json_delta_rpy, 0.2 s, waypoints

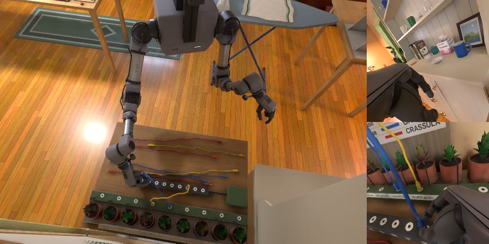R 667 -318 57, 11 73 -68, 92 -34 -22, 0, tips 15 35 124, 21 55 125, 5 45 63, -12 43 56, -28 40 51. L 496 340 179, 32 6 -94, -75 -60 -29, 10, tips 15 -28 124, 22 -64 125, 5 -43 74, -11 -40 66, -27 -38 59. Base. Camera 955 -227 1158, -47 13 -87, 20 98 3

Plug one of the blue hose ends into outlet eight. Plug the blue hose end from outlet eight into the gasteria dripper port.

{"right": {"position": {"x": -1.3, "y": 0.7, "z": -7.0}, "rotation": {"roll": 0.0, "pitch": 0.2, "yaw": 0.0}, "thumb": {"thumb_x": 4.6, "thumb_y": 20.9, "thumb_z": -7.7}, "index": {"index_x": -1.9, "index_y": -19.4, "index_z": -9.1}, "middle": {"middle_x": 0.0, "middle_y": 0.1, "middle_z": 0.0}, "ring": {"ring_x": 0.1, "ring_y": 0.1, "ring_z": 0.0}, "little": {"little_x": 0.2, "little_y": 0.1, "little_z": 0.0}}, "left": {"position": {"x": -0.3, "y": 0.3, "z": 0.1}, "thumb": {"thumb_x": -0.1, "thumb_y": 0.1, "thumb_z": 0.0}, "index": {"index_x": -0.5, "index_y": -0.1, "index_z": 0.0}, "middle": {"middle_x": 0.0, "middle_y": 0.0, "middle_z": 0.1}, "ring": {"ring_x": -0.2, "ring_y": 0.0, "ring_z": 0.1}, "little": {"little_x": -0.1, "little_y": 0.0, "little_z": -0.3}}}
